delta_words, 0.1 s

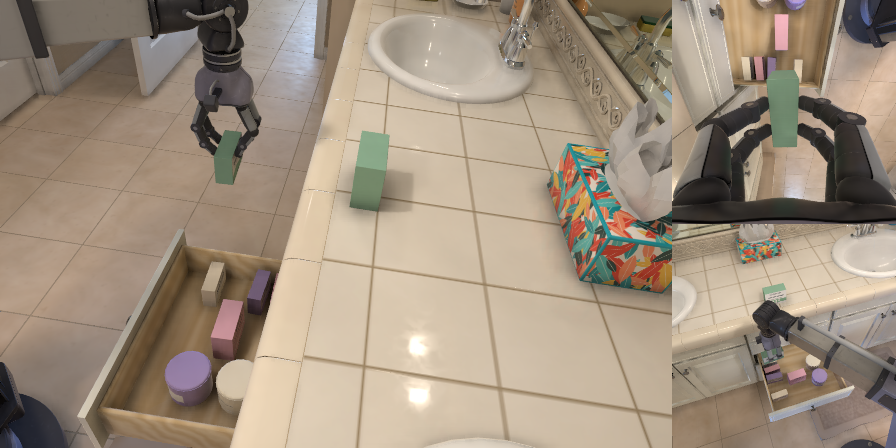R -147 494 732, 0 100 0, -100 0 5, 27, tips 18 -22 146, 18 22 146, -18 22 146, -18 -21 146. Camera 930, 7 67 74, 100 -10 0

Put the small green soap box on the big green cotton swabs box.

R left 1 up 28 near 1 close 15t500509497i500487496m500488496r500513496
